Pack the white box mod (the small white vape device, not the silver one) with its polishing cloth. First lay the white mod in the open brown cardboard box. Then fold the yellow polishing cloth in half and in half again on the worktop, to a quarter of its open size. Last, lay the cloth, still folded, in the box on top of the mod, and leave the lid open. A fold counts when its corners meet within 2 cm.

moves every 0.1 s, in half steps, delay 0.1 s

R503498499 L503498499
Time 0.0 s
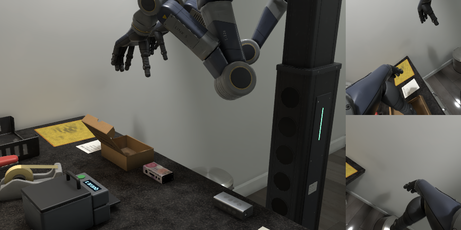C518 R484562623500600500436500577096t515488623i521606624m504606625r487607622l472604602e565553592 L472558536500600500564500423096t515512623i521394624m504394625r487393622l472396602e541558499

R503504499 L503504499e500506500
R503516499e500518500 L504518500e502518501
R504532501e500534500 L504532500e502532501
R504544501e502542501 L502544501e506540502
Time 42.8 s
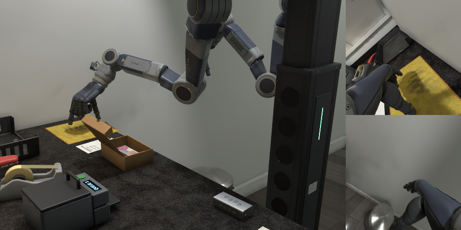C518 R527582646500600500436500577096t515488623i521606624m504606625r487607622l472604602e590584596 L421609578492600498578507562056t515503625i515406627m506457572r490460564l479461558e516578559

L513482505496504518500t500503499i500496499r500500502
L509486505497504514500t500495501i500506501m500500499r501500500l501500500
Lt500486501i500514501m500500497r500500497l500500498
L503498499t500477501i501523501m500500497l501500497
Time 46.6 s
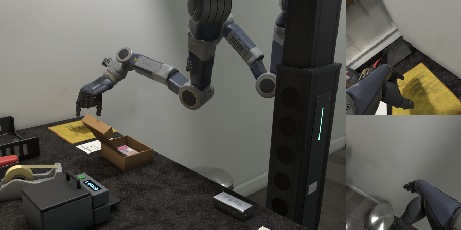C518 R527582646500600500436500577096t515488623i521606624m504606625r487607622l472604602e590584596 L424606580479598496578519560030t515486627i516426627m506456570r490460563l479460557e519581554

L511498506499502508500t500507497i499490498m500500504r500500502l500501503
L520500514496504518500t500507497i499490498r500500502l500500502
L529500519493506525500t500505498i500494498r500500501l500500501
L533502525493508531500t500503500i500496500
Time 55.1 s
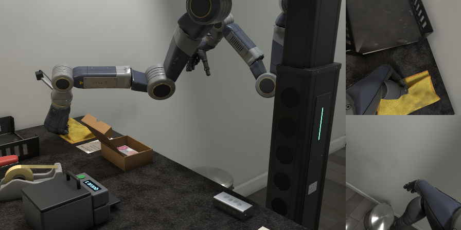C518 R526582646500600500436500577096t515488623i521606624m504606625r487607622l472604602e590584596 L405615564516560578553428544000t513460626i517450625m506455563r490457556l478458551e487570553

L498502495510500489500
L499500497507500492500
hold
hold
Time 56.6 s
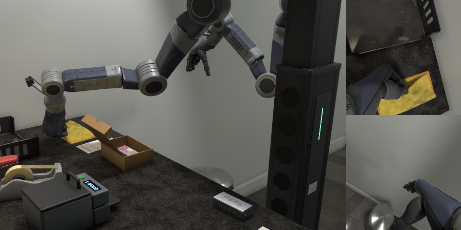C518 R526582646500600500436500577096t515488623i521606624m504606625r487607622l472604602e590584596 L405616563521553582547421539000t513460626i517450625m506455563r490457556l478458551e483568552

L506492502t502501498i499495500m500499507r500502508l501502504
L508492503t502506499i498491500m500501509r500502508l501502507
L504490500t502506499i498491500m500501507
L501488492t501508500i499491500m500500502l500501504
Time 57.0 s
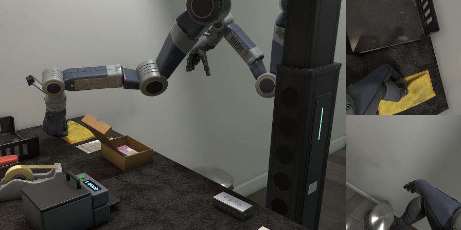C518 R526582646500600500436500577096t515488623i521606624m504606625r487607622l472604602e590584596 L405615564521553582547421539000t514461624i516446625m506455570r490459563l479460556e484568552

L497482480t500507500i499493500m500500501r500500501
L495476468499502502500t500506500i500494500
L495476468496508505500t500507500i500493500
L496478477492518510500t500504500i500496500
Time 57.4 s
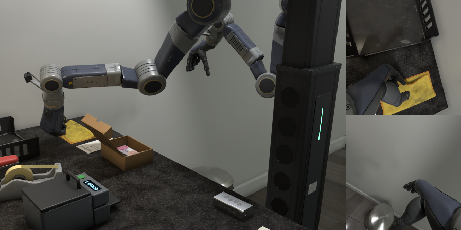C518 R526582646500600500436500577096t515488623i521606624m504606625r487607622l472604602e590584596 L404611560521554582548422539010t515471624i515436625m506456574r490460566l478461560e482567551

L497482486488524515500t500507500i499493500
L498486493487526517500t500502500i499498500
L500488496487528519500t500506500i500494500
L500486496487528519500t500501500i500499500
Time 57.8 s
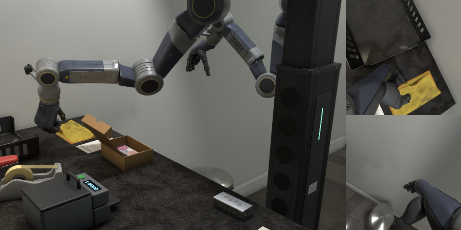C518 R526582646500600500436500577096t515488623i521606624m504606625r487607622l472604602e590584596 L403608556528562573562430536020t515477624i515429625m506456574r490460566l478461560e480567550

L500486496487528517500t500506500i500494500
L500488496487526517500t500501500i500499500
L501488496487526517500t500506500i500494500
L503488499487528517500t500501500i500499500
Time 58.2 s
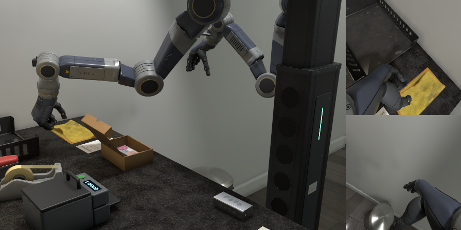C518 R526582646500600500436500577096t515488623i521606624m504606625r487607622l472604602e590584596 L403606554534575557579444526026t515481624i515425625m506456574r490460566l478461560e481568549

L501488496487528517500t500506500i500494500
L501488496487528517500t500501500i500499500
L500488496487528519500t500506500i500495500
L501488496487526519500t500501500i500501500
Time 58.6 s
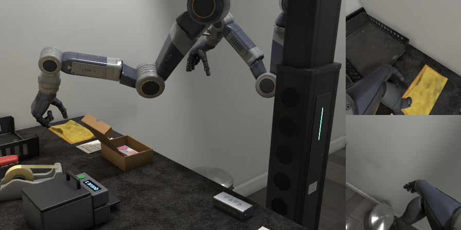C518 R526582646500600500436500577096t515488623i521606624m504606625r487607622l472604602e590584596 L403604553535583544588455515032t515485624i515420625m506456574r490460566l478461560e482569548

L503488497487526517500t500506500i500495500
L503490497487528517500t500501500i500499500
L502488494489528517500t500506500i500494500
L502488494487528517500t501501500i500499500
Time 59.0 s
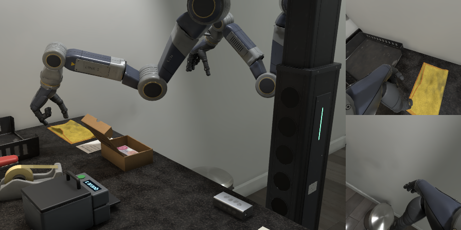C518 R526582646500600500436500577096t515488623i521606624m504606625r487607622l472604602e590584596 L402602551530592526595470496038t514490624i515417625m506456574r490460566l478461560e485571547

L502488494487526517500t501506500i500494500
L503488497487526517500t500501500i500499500
L503490497487528517500t500506500i500494500
L504490495487528517500t500501500i500499500
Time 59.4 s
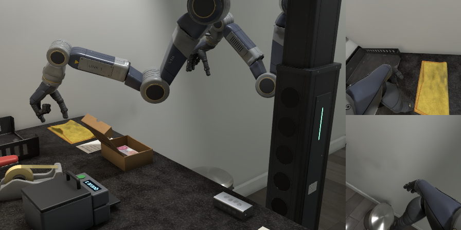C518 R526582646500600500436500577096t515488623i521606624m504606625r487607622l472604602e590584596 L402600550521597511596481478045t515494624i515412625m506456574r490460566l478461560e487573545

L504490495487526517500t500505500i500495500
L503490497490522515500t500502500i500499500
L503492497492518510500t500504500i500496500
L503494497495514507500
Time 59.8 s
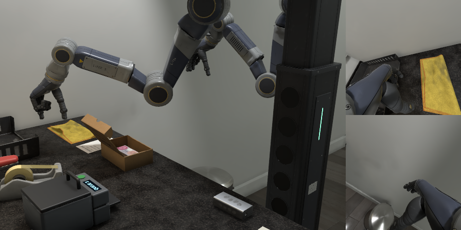C518 R526582646500600500436500577096t515488623i521606624m504606625r487607622l472604602e590584596 L402598548511599499592490462051t515498624i515408626m506456574r490460566l478461560e489575544

L503496497498508506500
L503498499
hold
hold
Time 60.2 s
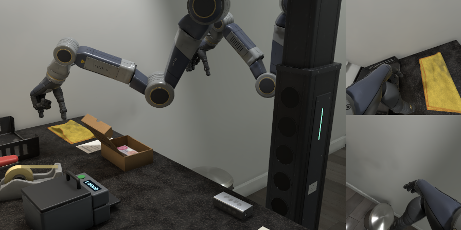C518 R526582646500600500436500577096t515488623i521606624m504606625r487607622l472604602e590584596 L402598548508600497590492457054t515500624i515406626m506456574r490460566l478461560e490575543

L504498501t500502500i500499500
L509504510500506500500i500498500
L513512522501514503500t500505500i500496500
L519520535502522505500
L524526545502526505500t500504500i500496500
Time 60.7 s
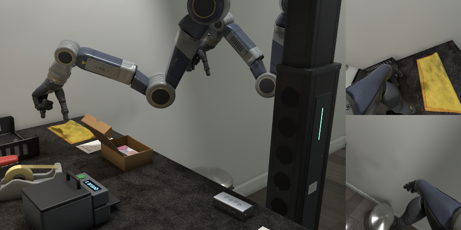C518 R526582646500600500436500577096t515488623i521606624m504606625r487607622l472604602e590584596 L403600551506600497587493451060t515504624i515402626m506456574r490460566l478461560e493577543

L528530551505530504500t500504499i500496499
L529530553505532504500t500504499i500496499
L528530551504532506500t500504499i500496499
L524530545504528506500t500502500i500498500
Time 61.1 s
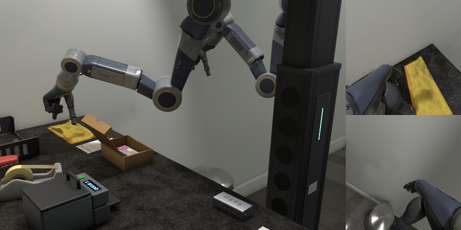C518 R527582646500600500436500577096t515488623i521606624m504606625r487607622l472604602e590584596 L409607563502600498573497432068t515509624i515397624m506456574r490460566l478461560e498579542

L518532532503520503500t500502499i500498499
L513536518502510501500t500501500
L506536507502504501500
L504530501
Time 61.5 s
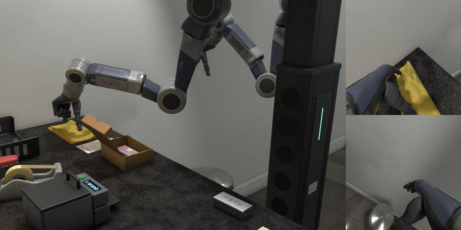C518 R526582646500600500436500577096t515488623i521606624m504606625r487607622l472604602e590584596 L412615569500600500563500423072t515512623i515395623m506456574r490460566l478461560e501580542

L504516500500492500500
L506504500500482500500
L508500501500474500500t501500500
L510498502499470502500
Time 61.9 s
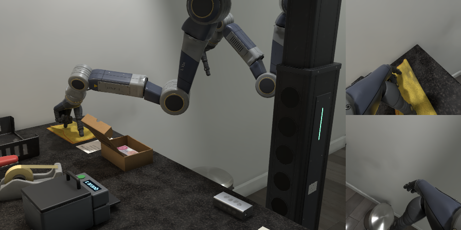C518 R527582646500600500436500577096t515488623i521606624m504606625r487607622l472604602e590584596 L413618569500600500570500429072t514512623i515394623m506456574r490460566l478461560e504582541

L512498502499470502500
L512500502500470500500i501500500
L510498502502468501500
L510498502500468500500
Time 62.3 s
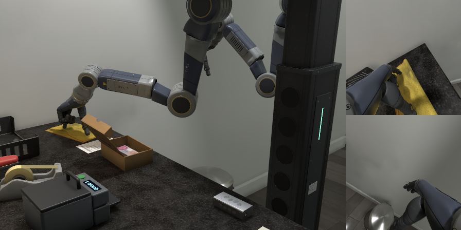C518 R527582646500600500436500577096t515488623i521606624m504606625r487607622l472604602e590584596 L415618570500600500585500447072t515513623i515394623m506456574r490460566l478461560e510583540

L510500502500470500500t501499500
L510500502500470500500
L510498502499468502500
L510498502499468502500
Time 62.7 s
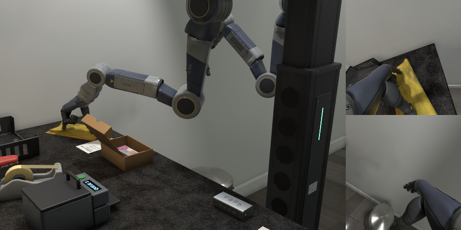C518 R527582646500600500436500577096t515488623i521606624m504606625r487607622l472604602e590584596 L416618570500600500595500469072t515512623i516394623m506456574r490460566l478461560e514584540

L510500502500470500500
L510500502500470500500
L512498502500470500500
L512498502500468500500
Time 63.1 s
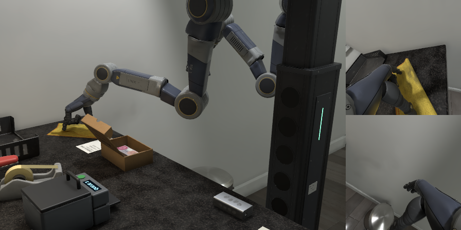C518 R527582646500600500436500577096t515488623i521606624m504606625r487607622l472604602e590584596 L418618571500600500600500493072t515512623i516394623m506456574r490460566l478461560e516584540

L510500502500468500500
L510500502500470500500t500501499
L510498502500470500500t500503498
L510498502500468500500t500503498
